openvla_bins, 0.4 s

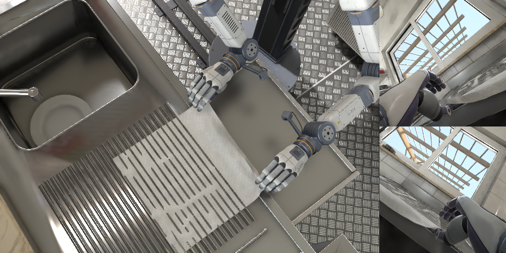R 37 -64 1251, -53 78 34, -36 15 -92, 31, tips 15 24 124, 21 70 126, 4 70 125, -13 70 122, -28 72 109. L 206 151 1171, -65 71 27, 35 -3 94, 42, tips 15 -18 125, 21 -75 125, 4 -75 125, -12 -76 121, -27 -78 109. Camera 2056, 2 -34 -94

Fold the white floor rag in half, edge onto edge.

128 129 128 128 128 128 56 128 127 128 128 121 128 128 124 128 128 122 128 128 122 128 125 125 129 127 128 130 111 128 128 128 128 128 128 128 128 128 128 128 128 128 128 128
